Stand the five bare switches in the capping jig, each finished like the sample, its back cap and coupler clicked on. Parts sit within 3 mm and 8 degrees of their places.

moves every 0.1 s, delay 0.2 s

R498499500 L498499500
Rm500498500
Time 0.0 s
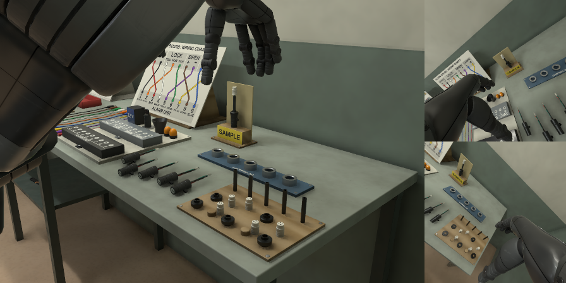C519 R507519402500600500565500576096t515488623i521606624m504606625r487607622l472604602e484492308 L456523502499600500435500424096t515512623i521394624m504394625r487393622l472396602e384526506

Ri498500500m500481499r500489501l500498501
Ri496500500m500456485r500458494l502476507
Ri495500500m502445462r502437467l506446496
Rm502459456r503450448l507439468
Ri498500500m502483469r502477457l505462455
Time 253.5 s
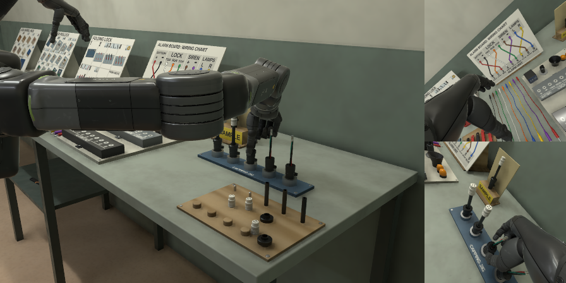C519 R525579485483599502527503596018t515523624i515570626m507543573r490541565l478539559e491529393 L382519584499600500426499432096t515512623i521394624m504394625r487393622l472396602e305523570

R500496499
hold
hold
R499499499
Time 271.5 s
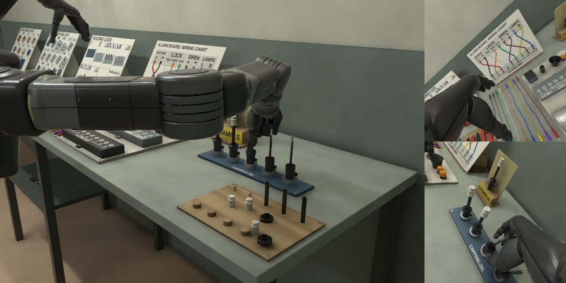C519 R525578485482598501527503596021t515522625i515574626m506543573r491540563l479539558e491529393 L382519584499600500426500432096t515512623i521394624m504394625r487393622l472396602e305522570

Rr500500502
R499500499
R499501499
R500502499
R500504500
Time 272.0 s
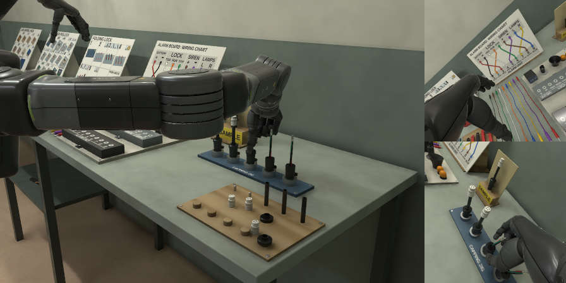C519 R525578485482598501527503596020t515522625i515572625m506543574r490540566l479539560e491529393 L382519584499600500426499432096t515512623i521394624m504394625r487393622l472396602e305522570

R500504500
R500504499
R499503499
hold
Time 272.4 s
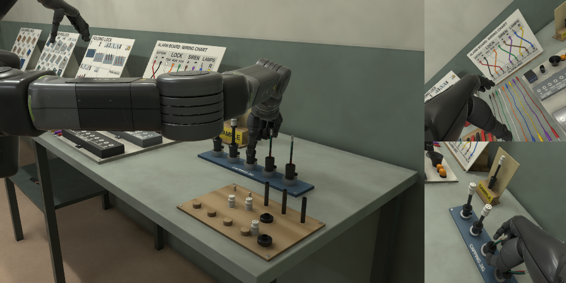C519 R525580485482598501527504596020t515522625i515572625m506543574r490540566l479539560e491530393 L382519584499600500426499432096t515512623i521394624m504394625r487393622l472396602e305522570

R499500499
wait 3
Rt500506500i500496500
hold
Rt500506500i500496500
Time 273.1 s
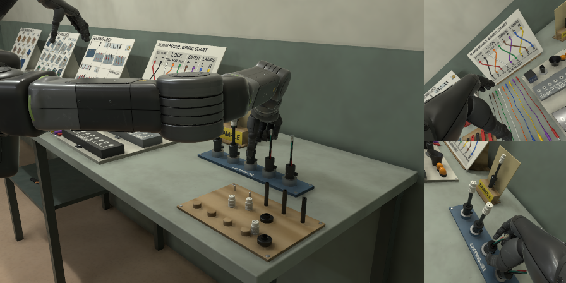C519 R525581485482598501527503596020t515522625i515572625m506543574r490540566l479539560e491530393 L382519584499600500426499432096t515512623i521394624m504394625r487393622l472396602e305522570

Rt500505500i500496500
Rt500505500i500496500
Rt500500499i500498500
Rt501504498i501496499
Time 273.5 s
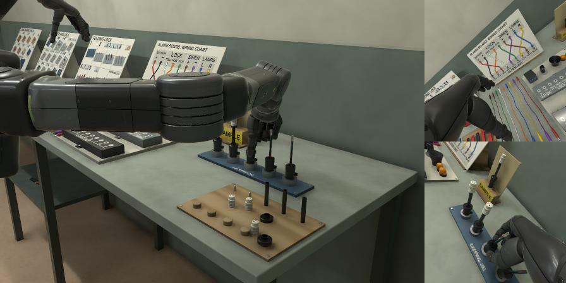C519 R525581485482598501527504596012t515529625i515568625m506543574r490540566l479539560e491530393 L382519584499600500426499432096t515512623i521394624m504394625r487393622l472396602e305522570

Rt501508497i501492498m500500498r500500498l500500498
Rt501512497i501489497m500500497r500500497l501500497
Rm500500497
Rm500500497r500500497l501501497
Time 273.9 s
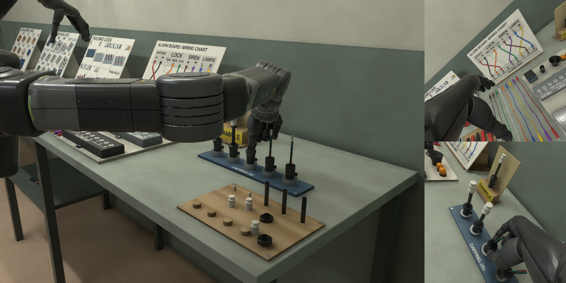C519 R525581485482598501527504596010t515530624i515567625m507543573r490540565l479539559e491530393 L382519584499600500426499432096t515512623i521394624m504394625r487393622l472396602e305523570

Rm500500497r500500497
Rm500500497l500500498
Rm500500497r500500497l500500498
R499498499
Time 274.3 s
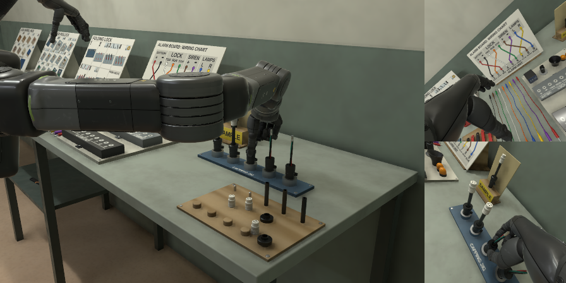C519 R525581485482598501527504596009t515531624i515567625m507543569r491540561l479540555e491530393 L382519584499600500426499432096t515512623i521394624m504394625r487393622l472396602e305522570

R499496500m500500497r499501497l500501498
R499495500
hold
R499497499i502489497m500501498r500501499l500501498
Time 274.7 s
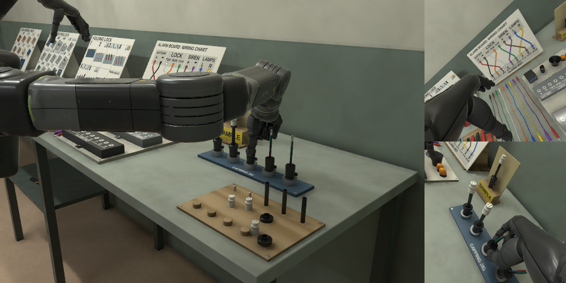C519 R525580485482598501527503596009t515531624i515567625m507543565r490540558l479541553e491530393 L382519584499600500426499432096t515512623i521394624m504394625r487393622l472396602e305522570

hold
hold
Rm500501499r500501499
hold
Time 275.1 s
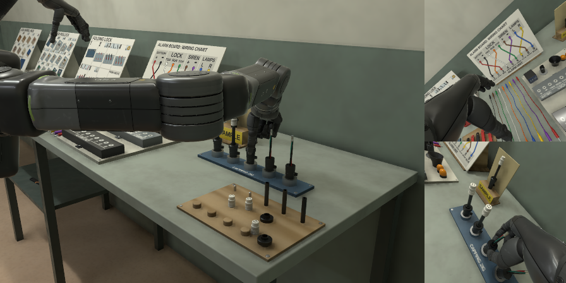C519 R525579485482598501527503596010t515531624i515566625m507544563r490541557l478542551e491530393 L382519584499600500426499432096t515512623i521394624m504394625r487393622l472396602e305522570

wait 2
R500501499
R500502499
R499502500
hold
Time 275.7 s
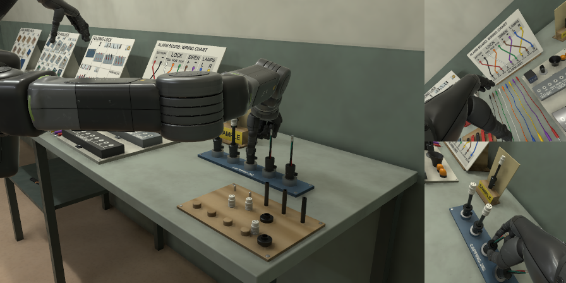C519 R525580485482598501527504596010t515531624i515566625m507545562r490542556l478542551e491530393 L382519584499600500426499432096t515512623i521394624m504394625r487393622l472396602e305522570

R499500499
hold
hold
hold
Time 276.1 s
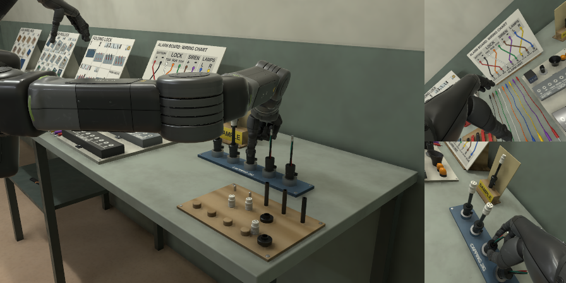C519 R525581485482598501527504596010t515531624i515566625m507545562r490542556l478542551e491530393 L382519584499600500426499432096t515512623i521394624m504394625r487393622l472396602e305522570

Rt500505499i500495499
Rt500499500i500499500
Ri500501500
Rt500499500i500502500
Rt500499500i500502500
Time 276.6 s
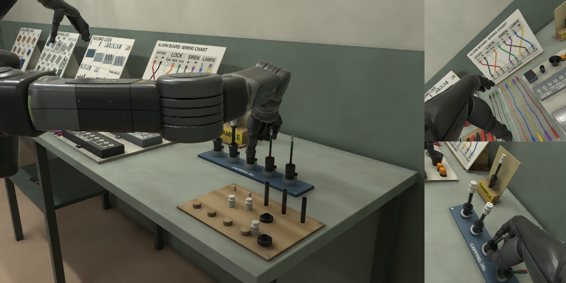C519 R525581485482598501527503596012t515529624i515567625m507545562r490542556l478542551e491530392 L382519584499600500426499432096t515512623i521394624m504394625r487393622l472396602e305522570

Rt500497500i500503500
Ri500503500
Rt500496500i500501500m500499502r500499502l500499501
Rt500496500m500499507r500499504l500498504
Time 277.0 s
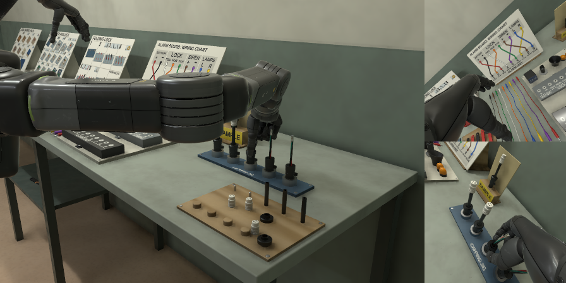C519 R525581485482598501527504596016t515527624i515570625m507545562r490542556l478542551e491530392 L382519584499600500426499432096t515512623i521394624m504394625r487393622l472396602e305522570

Rm500498507l500498506
Ri500501500m500499507r500499506
Rm500500502
Rm500500502r500499504l501500502
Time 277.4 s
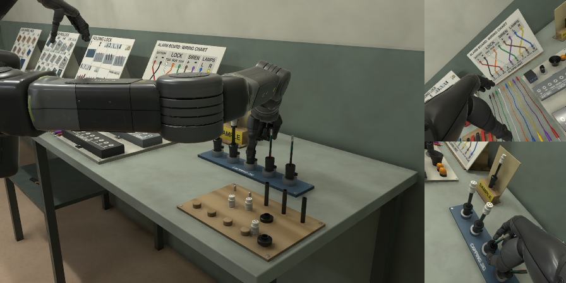C519 R525581485482598501527504596019t514523624i515570625m507543569r490541560l478540555e491530392 L382519584499600500426499432096t515512623i521394624m504394625r487393622l472396602e305522570

Rm499500502
R499498500r500500502l500500502
R499496500m500500502l500500502
R499493500m500501502
R500491500
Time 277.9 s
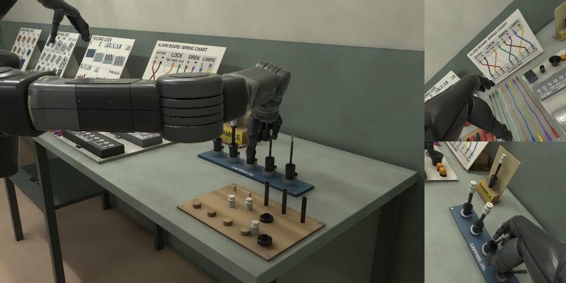C519 R525581485482598501527504596020t514523624i515572625m506543572r490540565l479539558e491530392 L382519584499600500426499432096t515512623i521394624m504394625r487393622l472396602e305523570

R500491499
R499492499
R499494499
R499495499
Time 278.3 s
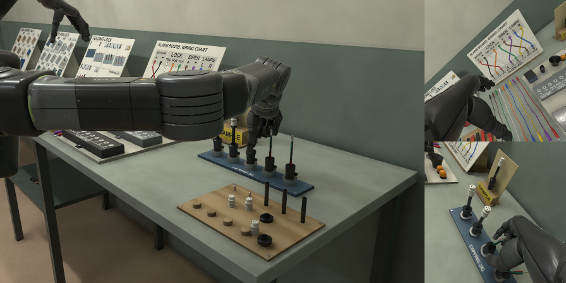C519 R525578485482598502527503596020t514523624i515572625m506544574r490540566l479539560e491529393 L382519584499600500426499432096t515512623i521394624m504394625r487393622l472396602e305522570

hold
hold
hold
R500489500t501505500i500495500
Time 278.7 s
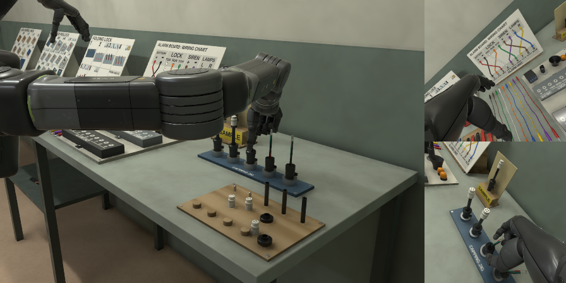C519 R525576485482598501527504596020t514523624i515572625m506544574r490540566l479539560e491529392 L382519584499600500426499432096t515512623i521394624m504394625r487393622l472396602e305522570

R500479500
R499466499i500495500e499486501
R499461497t500501500i500498500
R499463487500502499500t500505499i500494499m500500499r500500499l500500499
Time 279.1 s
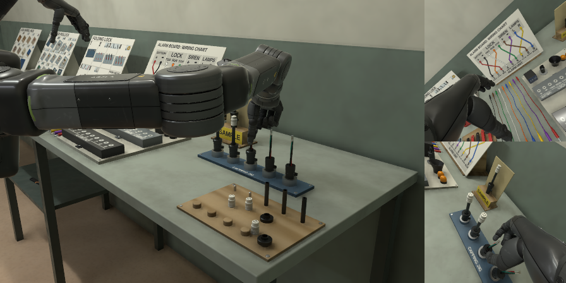C519 R525571485482598502527503596014t515527624i515568625m506544574r490540566l479539560e491528393 L382519584499600500426499432096t515512623i521394624m504394625r487393622l472396602e305523570

R500474475500504499500t500501500i500499500m500499500r499500500l501500500
R502487463500505498500t500504499i500495499m500500499r500500499l500500499
R503496457500506498500t500499501i500501501m500500501r500500501l500500501
R503505455499507498500t500502500i500497500m500501500r500501500l500499500
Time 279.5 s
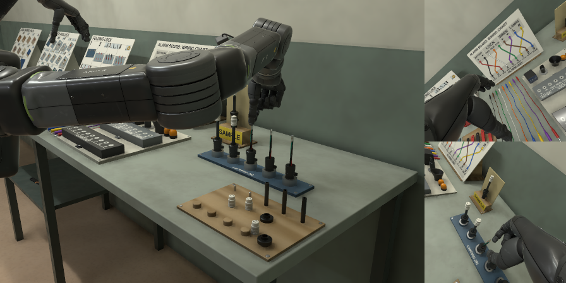C519 R525558478484599502531503595010t515529624i515564625m506543574r490540565l479539559e489523389 L382519584499600500426499432096t515512623i521394624m504394625r487393622l472396602e305523570

R503511455500507498500t500498500i500501500m500500501r500500501
R502513455500506497500t500499500
R502512456500506498500
R502512457499506498500
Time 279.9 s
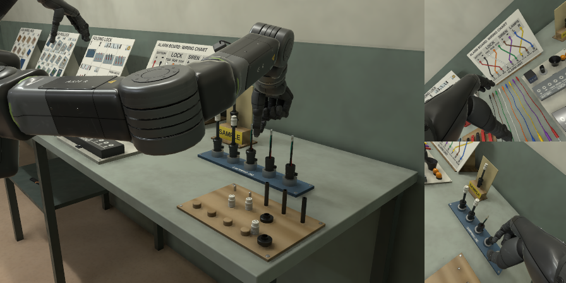C519 R526561460487599504540502592009t515530624i515563625m506544574r490540566l479539559e483526374 L382519584499600500426499432096t515512623i521394624m504394625r487393622l472396602e305523570

R503513458499507498500
R502517461500506497500l500501500
R501522468500505498500
R500527481
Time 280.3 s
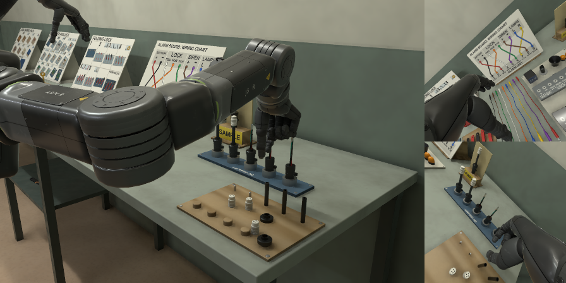C519 R528567442491600504549501587010t515529624i515564625m506544574r490540566l479539559e475531360 L382519584499600500426499432096t515512623i521394624m504394625r487393622l472396602e305523570

R500528493
R500523500
R499516501
R499507500
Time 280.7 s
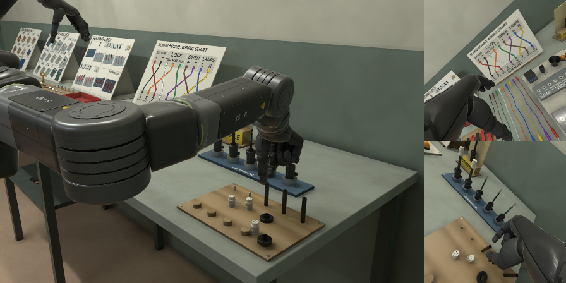C519 R528578436492600504551500586010t515529624i515564625m506544574r490540566l478539559e469533354 L382519584499600500426500432096t515512623i521394624m504394625r487393622l472396602e305523570

hold
hold
hold
hold
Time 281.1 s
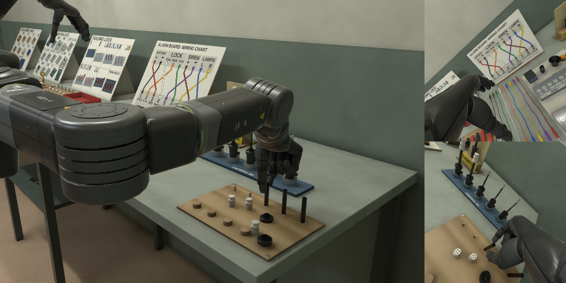C519 R528581436493600504551500586010t515529624i515564625m506544574r490540566l478539559e469533354 L382519584499600500426500432096t515512623i521394624m504394625r487393622l472396602e305523570

hold
R500499501
hold
R499499501
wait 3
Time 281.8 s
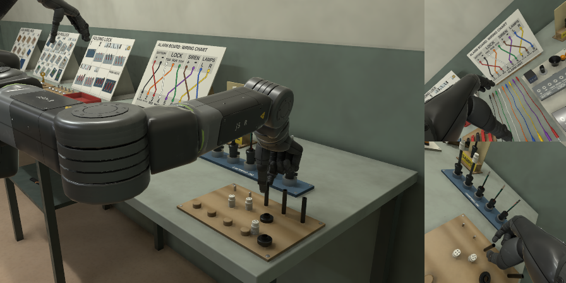C519 R528581436493600504551500586010t515529624i515564625m506544574r490540566l478539559e469533354 L382519584499600500426499432096t515512623i521394624m504394625r487393622l472396602e305523570

Rt500505500i500497500
hold
Ri500497500
Rt500504500i500496500
Rt500504500
Rt500504500i501496500
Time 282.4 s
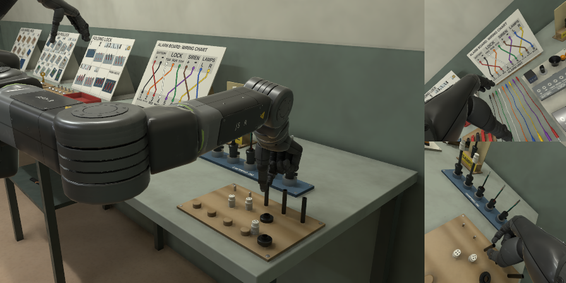C519 R528581436493600504551500586004t515533624i516561625m506543574r490540566l478539559e469533354 L382519584499600500426499432096t515512623i521394624m504394625r487393622l472396602e305523570

Rt500504500i501496500
Rt500502500i500498500
Rt500504499i500497499m500500499r500500499
Rt500505498i500495498m500500497r500500497l501500498
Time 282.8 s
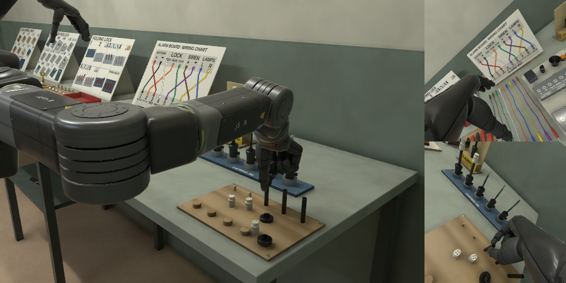C519 R528581436493600504551500586000t515537625i516558626m506543574r490540566l478539559e469533354 L382519584499600500426500432096t515512623i521394624m504394625r487393622l472396602e305523570

Rt500507498i501494498
Rm500500497r500500497l501500497
Rm500500497r500500497
R500498500t501506498m500500497r500500497l500500498
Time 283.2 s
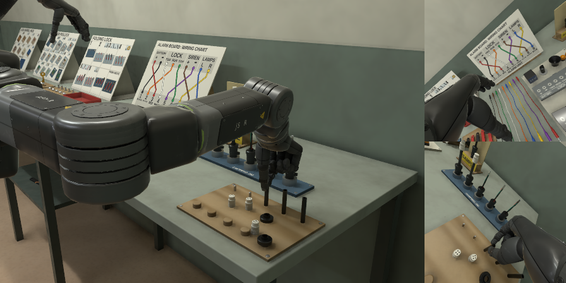C519 R528581436493600504551500586000t515538624i516557625m506544572r490540564l479539558e469533354 L382519584499600500426499432096t515512623i521394624m504394625r487393622l472396602e305523570

R500491500
R500481500m500500497r500501498l500501498
R500469500
R500461501
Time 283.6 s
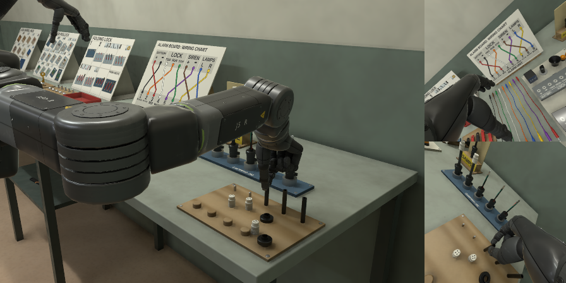C519 R528580436493600504551500586000t515538624i516557625m506544569r490540561l479540555e469533354 L382519584499600500426499432096t515512623i521394624m504394625r487393622l472396602e305523570

R499459507r499501499
R498463515
R497470526
R496477534e517489521 Le500500501
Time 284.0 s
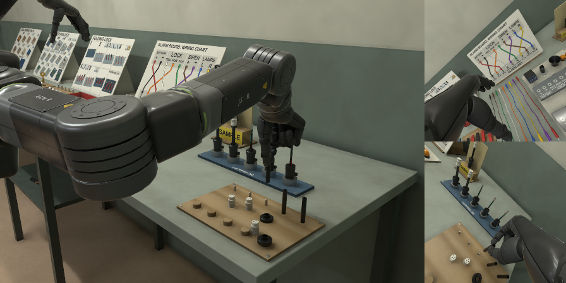C519 R528566437493600505551500586000t515538624i516557625m506544567r490541559l479541554e471532356 L382519584499600500426500432096t515512623i521394624m504394625r487393622l472396602e305523570

R496480537
R495479537
R495479537
R495479537
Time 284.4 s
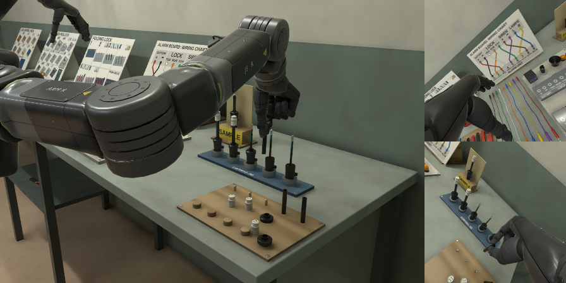C519 R527556450493600504551500586000t515538624i516557625m506544567r490541559l479541554e478528364 L382519584499600500426500432096t515512623i521394624m504394625r487393622l472396602e305522570

R495480537
R495480538
R495485540e510480530 Le500500501
R495492540
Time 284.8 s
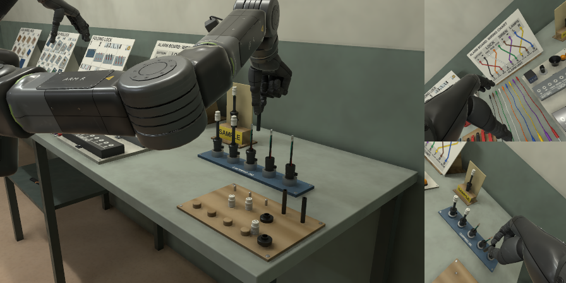C519 R525548465492600504551500586000t515538624i516557625m506544567r490541559l479541554e484524376 L382519584499600500426499432096t515512623i521394624m504394625r487393622l472396602e305523570

R496501533
R497509525
R499513513
R499512504
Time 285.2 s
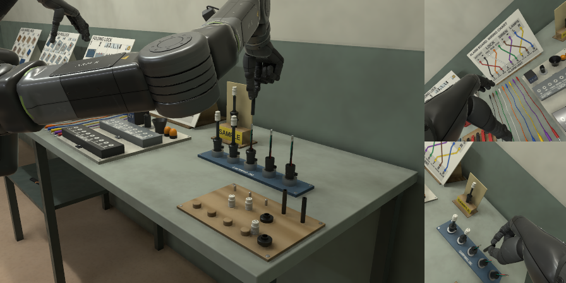C519 R524544481492600504551500586000t515538624i516557625m506544567r490541559l479541554e488518388 L382519584499600500426500432096t515512623i521394624m504394625r487393622l472396602e306523570

R499507499
hold
hold
hold
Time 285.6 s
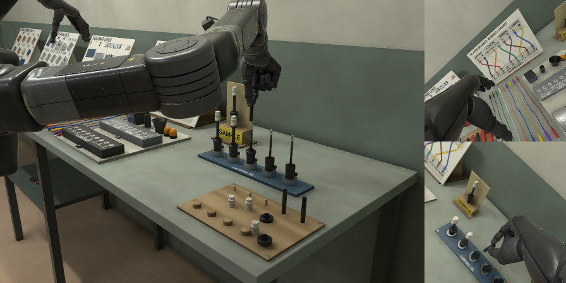C519 R524549485492600504551500586000t515538624i516557625m506544567r490541559l479541554e489519390 L382519584499600500426499432096t515512623i521394624m504394625r487393622l472396602e305523570

hold
hold
hold
R500499498
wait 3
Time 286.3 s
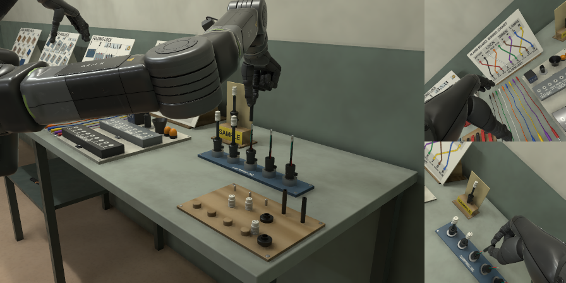C519 R524549485493600504551500586000t515538624i516557625m506544567r490541559l479541554e489519390 L382519584499600500426499432096t515512623i521394624m504394625r487393622l472396602e305523570

R499500499502500499500
R500501498504500498500
R500501498504500498500
hold
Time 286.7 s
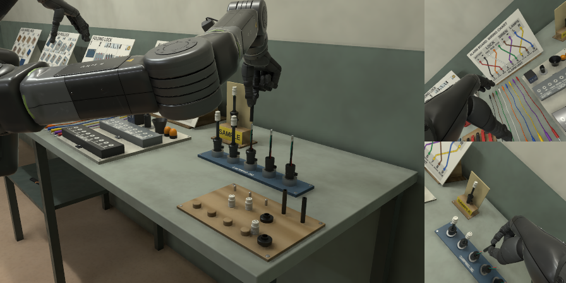C519 R524549485493600506551498586000t515538624i516557625m506544567r490541559l479541554e489520390 L382519584499600500426499432096t515512623i521394624m504394625r487393622l472396602e305523570

hold
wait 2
R500500499
hold
R500501499t502505498
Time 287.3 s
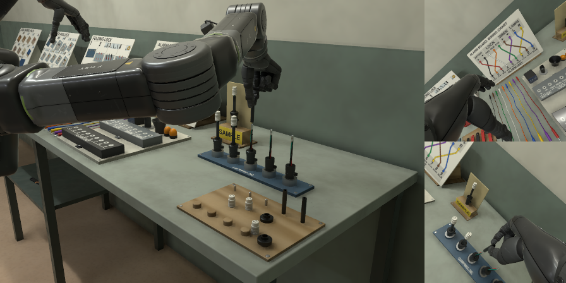C519 R524550484495599509551495586000t515538624i516557625m506544567r490541559l479541554e489521388 L382519584499600500426499432096t515512623i521394624m504394625r487393622l472396602e305523570

R499502499
R499503500
R500503500
R500502500
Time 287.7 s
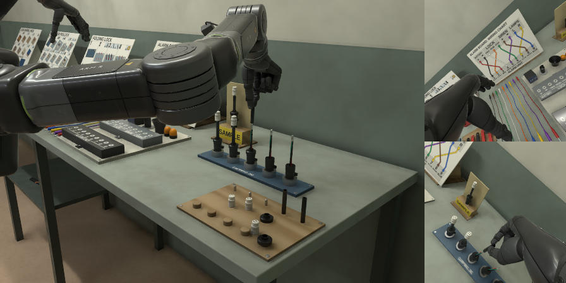C519 R524551484495599509551495586000t516538624i516557625m506544567r490541559l479541554e489521388 L382519584499600500426499432096t515512623i521394624m504394625r487393622l472396602e305523570

R500503499
R499504499
R500504499
hold
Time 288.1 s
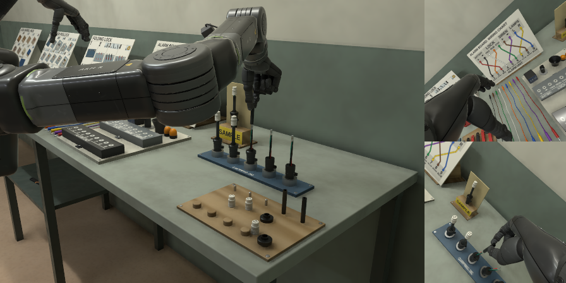C519 R524552485495599509551495586000t517538624i516557625m506544567r490541559l479541554e489521388 L382519584499600500426500432096t515512623i521394624m504394625r487393622l472396602e305523570

R499499499t499504500
hold
hold
hold
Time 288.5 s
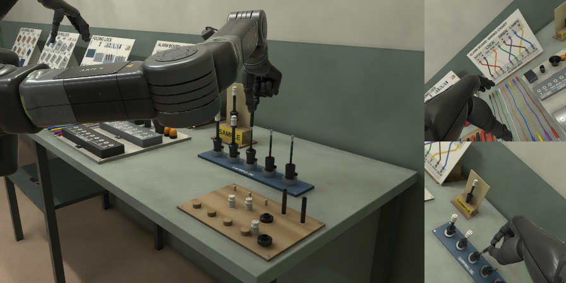C519 R525553485495599508551495586000t517539624i516555625m506544567r490541559l479541554e489522387 L382519584499600500426499432096t515512623i521394624m504394625r487393622l472396602e306523570

hold
R499504500t500502499i500498499
R499508500t500500499i500499500
R499511500t500499500i500501500
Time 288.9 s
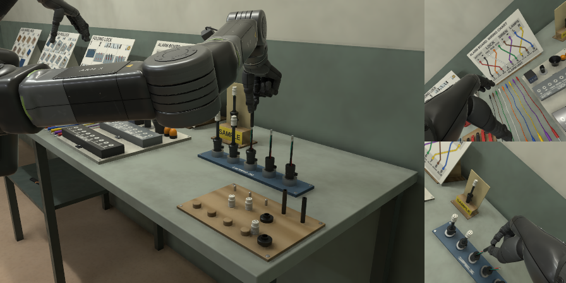C519 R524553485495599509551495586000t516539624i516555625m506544567r490541559l479541554e489522387 L382519584499600500426499432096t515512623i521394624m504394625r487393622l472396602e305523570

R499510499
R499510499e500500498
R499510499t500501500i500499500 Le500500500
R500510499e500502499
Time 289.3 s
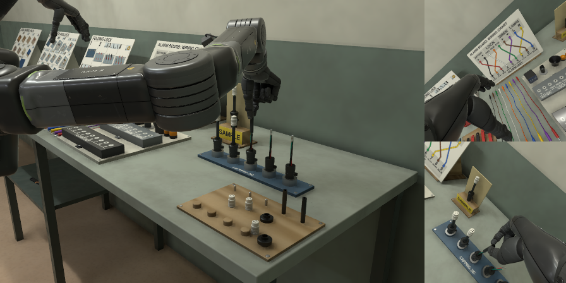C519 R524557485495600508551495586000t516538624i516556625m506544567r490541559l479541554e489523387 L382519584499600500426499432096t515512623i521394624m504394625r487393622l472396602e305523570

R499508499
R499513498
R500509500t500501500
R500510499
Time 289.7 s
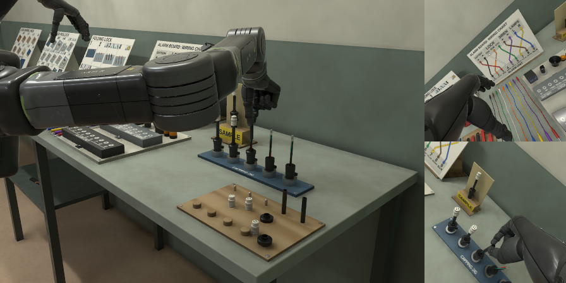C519 R524562485495600508551496586000t516538625i516556625m506544567r490541559l479541554e489524386 L382520584499600500426499432096t515512623i521394624m504394625r487393622l472396602e306523570

R499511499
R499511499t500502499
R499510499i500499499
R500506499
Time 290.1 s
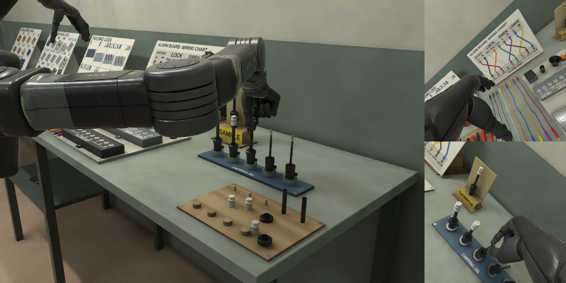C519 R524567485495599508551495586000t516538625i516556625m506544567r490541559l479541554e489525386 L382519584499600500426499432096t515512623i521394624m504394625r487393622l472396602e306523570

R500503499
R500502500
R499503500t500503499m500500507r500499506l500498505
R499503499t500505498i500497499m500500504r500500504l500499503
